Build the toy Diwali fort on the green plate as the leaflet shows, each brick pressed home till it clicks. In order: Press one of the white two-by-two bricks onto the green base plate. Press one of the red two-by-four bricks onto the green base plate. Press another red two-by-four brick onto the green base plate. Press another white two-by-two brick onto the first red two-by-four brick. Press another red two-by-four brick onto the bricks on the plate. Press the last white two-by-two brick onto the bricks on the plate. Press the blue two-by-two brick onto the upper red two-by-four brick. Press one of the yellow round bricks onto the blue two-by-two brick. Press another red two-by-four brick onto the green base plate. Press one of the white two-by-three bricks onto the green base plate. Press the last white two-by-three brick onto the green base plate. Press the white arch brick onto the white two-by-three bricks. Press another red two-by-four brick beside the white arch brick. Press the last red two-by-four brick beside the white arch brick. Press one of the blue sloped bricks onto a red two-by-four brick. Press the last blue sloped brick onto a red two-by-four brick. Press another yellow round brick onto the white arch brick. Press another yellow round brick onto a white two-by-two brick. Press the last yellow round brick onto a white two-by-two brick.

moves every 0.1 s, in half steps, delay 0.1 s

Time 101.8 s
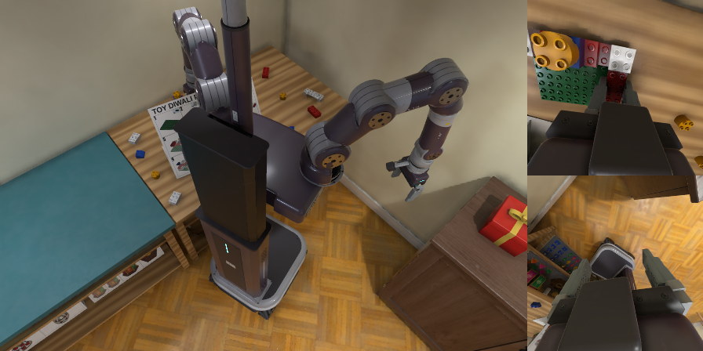C556 R628752407500600500526500403094e607628402 L425777539489599513575500566030e442656506

L500504500
L500508500
L500512500
L499516498
L499522498
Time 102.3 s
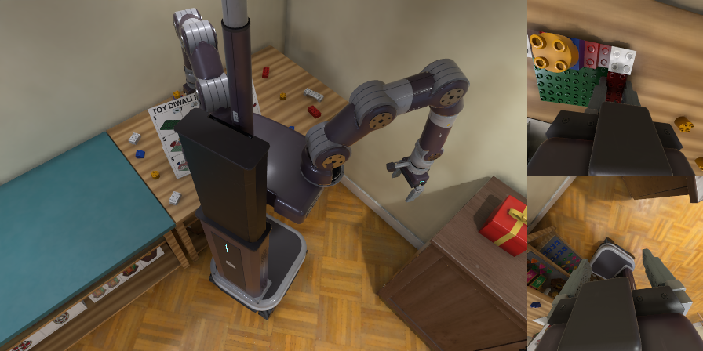C556 R628752406500600500526500403094e607628402 L425778540488598513575500566030e442657507

L499526498
L499526498
hold
hold
hold
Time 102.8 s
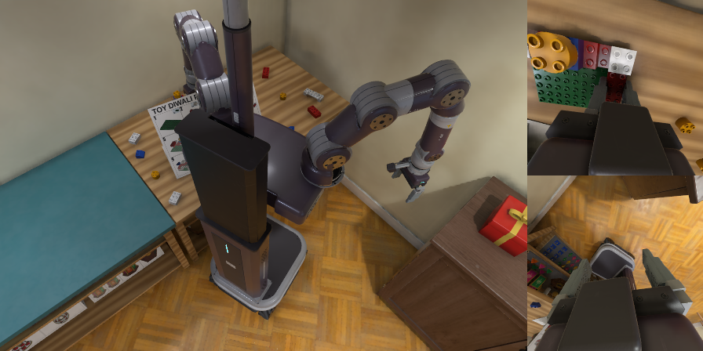C556 R628752406500600500526501403094e607628402 L425778540488598514575500566030e442659507

L499514498
L499504498
L499502498
L499500498499500498515
L500500496499500498511
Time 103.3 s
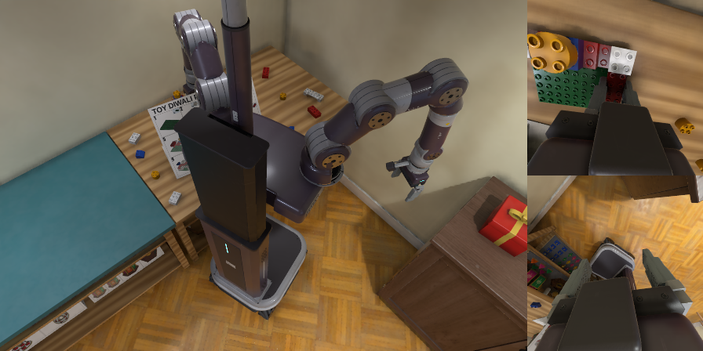C556 R628752407500600500526500403094e607628402 L425778540488598514575500566030e442658506

hold
hold
hold
hold
L502486499
L502470499
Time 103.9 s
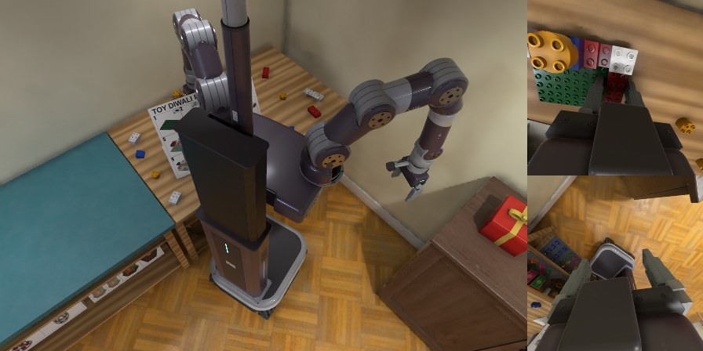C556 R628752407500600500526500403094e607628402 L425779540489599513575500566041e441658507

L500452500
L504442502
L527452509
L555468521501500497504
Re498500501 L581480530500502496500e548480522
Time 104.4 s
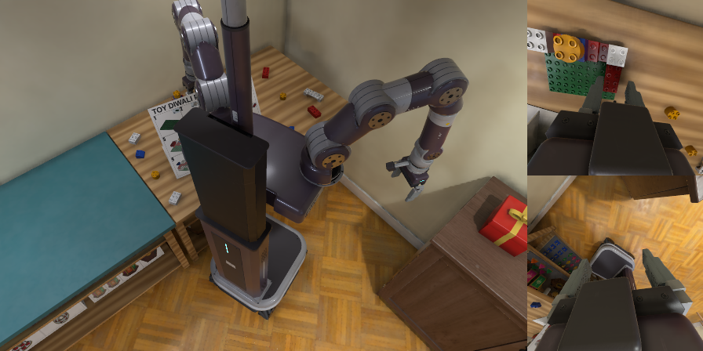C556 R628752406500600500526500403094e607628402 L428767541489598513575499566041e444648505

L601484535499504494500
L610488534499504494500
L612490530499504494500
L611490529499504494500
L611490524498504492500
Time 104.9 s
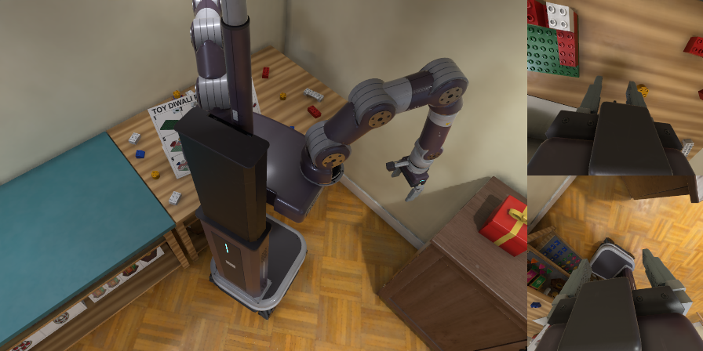C556 R628752407500600500526500403094e607628402 L451763549492599513576498564045e461644510

L612494519498504492500
L616498514498504492500
L618500505497504495500
L618502498497504495500
L618504494497504495500
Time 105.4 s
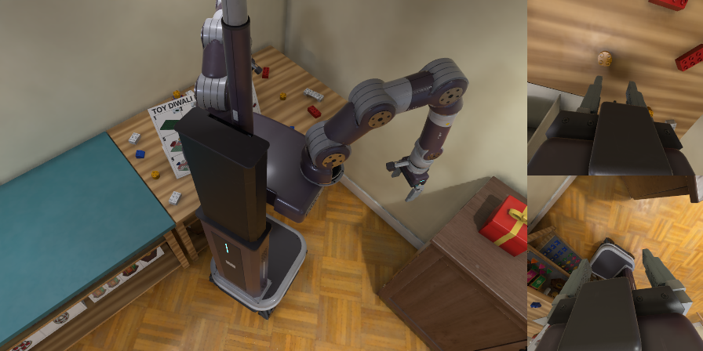C556 R628752407500600500526500403094e607628402 L485762554498599510578496562045e479646511

L615504489495504496500
L616504479495504496500
L614504473
L613506466496502498500
L611506463495504496500
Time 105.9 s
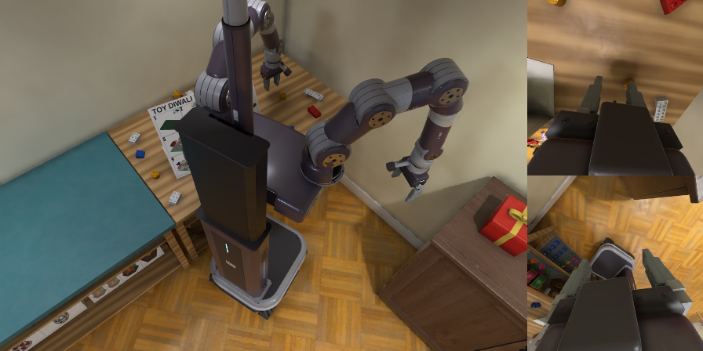C556 R628752407500600500526500403094e607628402 L516763550500600506580496560045e498650508

L608512458493504497500
L603516454495504499500
L603518447
L601518443497504499500
L589522446
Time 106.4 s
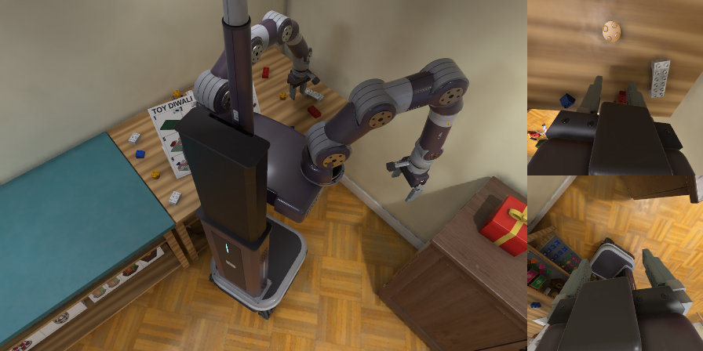C556 R628752406500600500526500403094e607628402 L543766539500600502582499557045e515658500

L572526456496502498500
L547526469
L524522481
L508512493
L502502499
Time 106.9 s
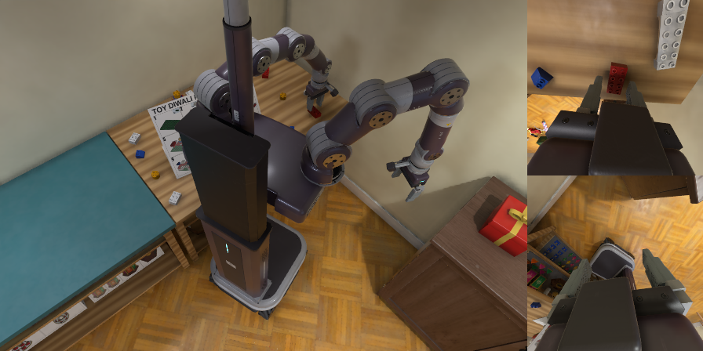C556 R628752406500600500526500403094e607628402 L562772528500600500583501556045e525668494

hold
hold
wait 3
L496500500
hold
hold
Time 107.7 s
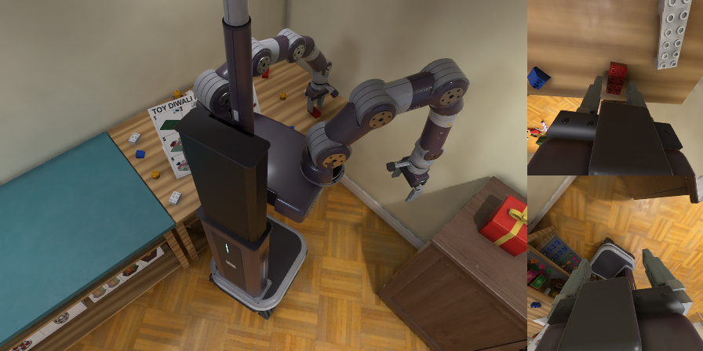C556 R628752406500600500526500403094e607628402 L563774527500600500583500556045e525668494

hold
L499508498
L502518499
L500526500
L500526500
L499518498
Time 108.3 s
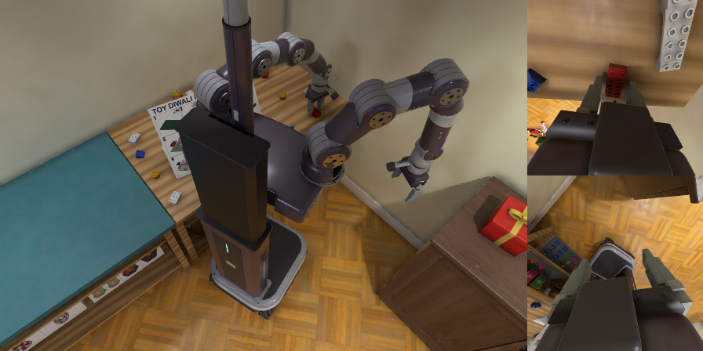C556 R628752406500600500526500403094e607628402 L563777527500600500583500556045e525672494

L499508498
hold
hold
L497498499500500500460
L497498499500500500460
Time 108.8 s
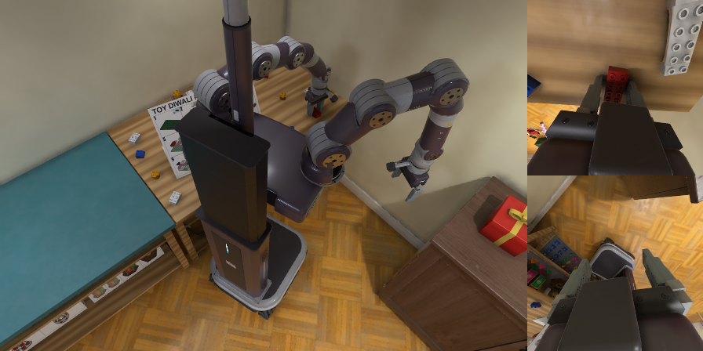C556 R628752406500600500526500403094e607628402 L563780527500600500583500556045e525675494

L497498499500500500460
hold
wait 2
L496488498
L494476494
L485460483
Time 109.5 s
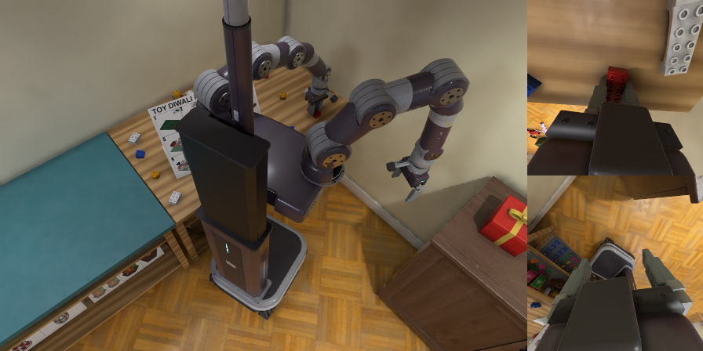C556 R628752406500600500526500403094e607628402 L563780527500600500583500556031e525674494

L474448476
L465444470
L462452465
L468470470
L479486480
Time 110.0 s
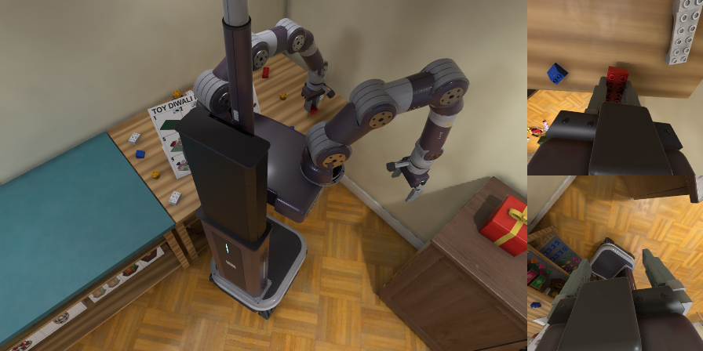C556 R628752406500600500526500403094e607628402 L557769522501600500583499556031e523656491

L489494490
hold
hold
hold
B496498504
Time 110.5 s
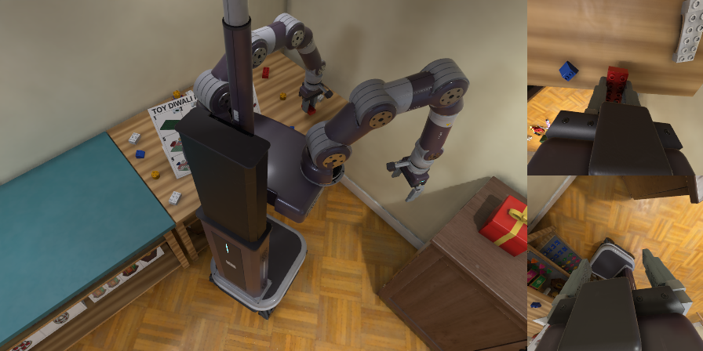C556 R628752406500600500526500403094e607628402 L554766518500600500583500556031e522653490

B486492515
B472485529
B461479541
B457476545
B460477542
